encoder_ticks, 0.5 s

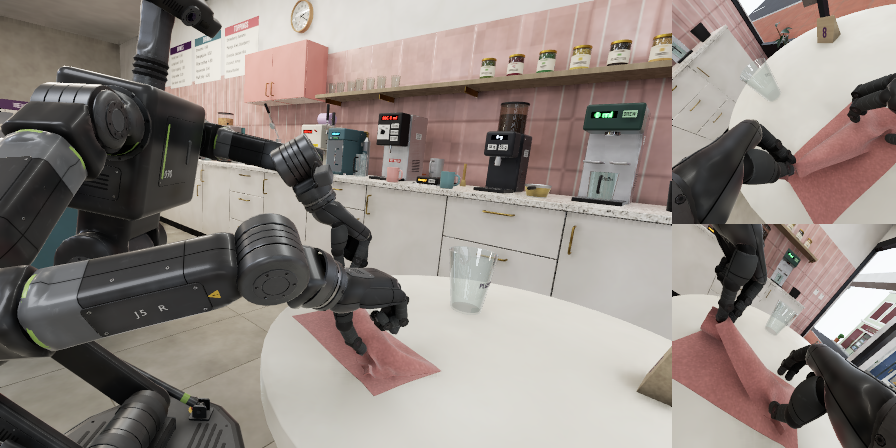R joints 11 53 3 106 84 -49 -29, 508 -331 42, 31 26 -91, 77 50 41, 39, tips 15 20 125, 24 74 125, 6 74 125, -10 40 66, -21 40 59. L joints 89 -14 -88 78 47 -98 108, 472 -186 71, -4 -12 -99, -95 -29 7, 0, tips 15 -40 126, 24 -50 126, 7 -51 126, -11 -43 56, -22 -42 51. Torso joints 190. Camera 425 -795 279, 4 98 -18, 100 -3 7
2168,2651,2086,3254,3000,1491,1715,39,15,20,125,24,74,125,6,74,125,-10,40,66,-21,40,59,3065,1891,1050,2937,2585,937,3276,0,15,-40,126,24,-50,126,7,-51,126,-11,-43,56,-22,-42,51,190

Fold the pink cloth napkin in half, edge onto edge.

2144,2670,2103,3242,2980,1493,1733,39,15,20,125,24,74,125,6,74,125,-10,40,65,-21,40,59,3065,1891,1050,2937,2585,937,3275,0,17,-61,119,22,-42,122,6,-43,122,-11,-44,55,-22,-42,51,190
